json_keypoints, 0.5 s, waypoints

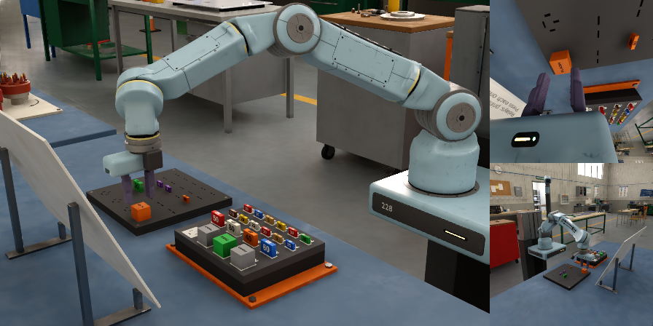R 694 -218 70, 0 0 -100, -100 -1 0, 35. Base. Camera 1204 792 537, -56 -75 -35, -80 60 -2
{"arm": {"points": [693.8, -217.4, 189.5, 721.7, -217.6, 69.6, 666.8, -217.9, 69.4]}, "base": [0.0, 0.0, 0.000]}

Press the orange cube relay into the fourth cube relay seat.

{"arm": {"points": [695.3, -219.1, 159.5, 722.9, -219.5, 39.6, 668.5, -219.8, 39.4]}, "base": [0.0, 0.2, 0.000]}
